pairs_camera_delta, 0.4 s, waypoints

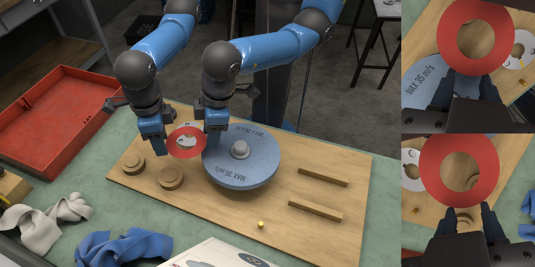R -98 24 701, 12 65 76, 11 75 -66, 40. L 25 9 706, -7 66 75, -12 -75 65, 40. Base. Camera 1526, -10 -64 -76

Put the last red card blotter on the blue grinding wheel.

R: position x=+91 y=-4 z=-17 rotation rx=+0.3 ry=+1.3 rz=-1.8 grip=-1 | L: position x=+80 y=-4 z=-19 rotation rx=+0.7 ry=+2.7 rz=-2.4 grip=-1 | base forward=+0 left=+0 turn_left=+0.0
